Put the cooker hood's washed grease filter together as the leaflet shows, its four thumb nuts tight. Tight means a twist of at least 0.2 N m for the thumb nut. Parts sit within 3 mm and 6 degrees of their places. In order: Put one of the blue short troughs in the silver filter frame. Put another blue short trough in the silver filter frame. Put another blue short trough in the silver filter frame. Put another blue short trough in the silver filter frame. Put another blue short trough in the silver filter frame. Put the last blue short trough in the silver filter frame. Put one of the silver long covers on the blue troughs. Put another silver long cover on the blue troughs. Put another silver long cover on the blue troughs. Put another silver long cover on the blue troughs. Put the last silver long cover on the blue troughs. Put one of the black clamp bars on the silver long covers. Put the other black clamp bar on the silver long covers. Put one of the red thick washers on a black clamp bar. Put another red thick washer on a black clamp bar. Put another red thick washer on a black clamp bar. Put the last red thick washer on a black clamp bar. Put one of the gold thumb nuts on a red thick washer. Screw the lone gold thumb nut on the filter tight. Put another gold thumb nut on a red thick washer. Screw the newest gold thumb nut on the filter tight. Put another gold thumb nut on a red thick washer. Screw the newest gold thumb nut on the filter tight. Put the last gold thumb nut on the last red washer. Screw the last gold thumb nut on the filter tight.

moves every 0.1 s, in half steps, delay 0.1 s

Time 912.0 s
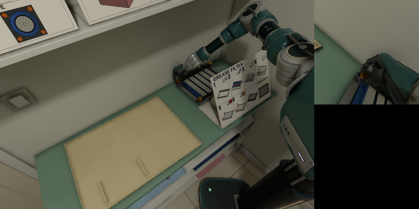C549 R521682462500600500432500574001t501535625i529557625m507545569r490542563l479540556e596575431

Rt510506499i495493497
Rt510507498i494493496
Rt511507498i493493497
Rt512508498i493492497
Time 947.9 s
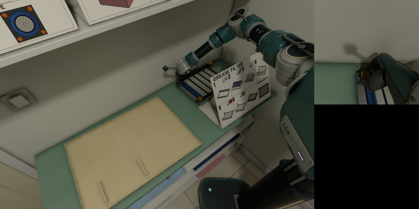C549 R521683462500600500499500600009t514530624i515563625m506545563r490543556l478542551e585579431

R502498496500514500500
R502498496500516500500
R502498496500516500500
R502496496500514500500
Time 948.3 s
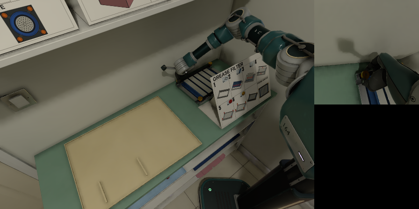C549 R521683462500600500509500600009t514530624i515563625m506545563r490543556l478542551e583580430

R502496496500514500500
R502498498500516500500
R502498498498516500500
R502496498500516500500
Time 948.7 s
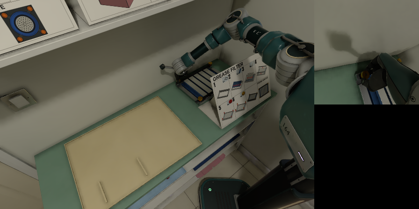C549 R521683462500600500519500598009t514530624i515563625m506545563r490543556l478542551e581581430

R502496496500514500500
R502498496500514500500
R502498496500516500500
R502496498500516500500
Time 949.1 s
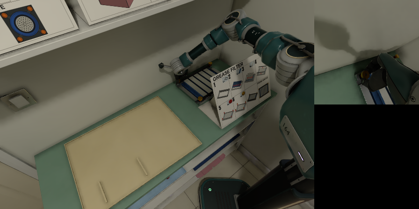C549 R521683462500600500529500596009t514530624i515563625m506545563r490543556l478542551e579581430

R502496498500512500500
hold
Rt510530487
hold
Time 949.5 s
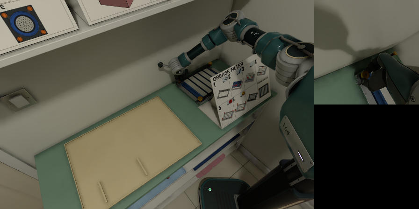C549 R521683462500600500535500594009t514530624i515563625m506545563r490543556l478542551e577582429

hold
hold
hold
hold
R502494498
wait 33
Rt506518495i503483495
Rt500502500i500498500
Rt500499500i500501500
